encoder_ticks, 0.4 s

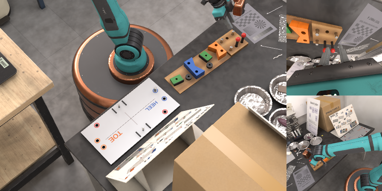R joints -23 -20 128 -12 42 21, 525 162 104, 53 7 -84, -15 99 -1, 28. Camera 861 -1051 1528, -29 42 -86, 85 52 -4
1787,1818,3499,1909,2522,2289,28

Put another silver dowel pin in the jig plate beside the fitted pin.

1779,1835,3511,1916,2484,2282,28
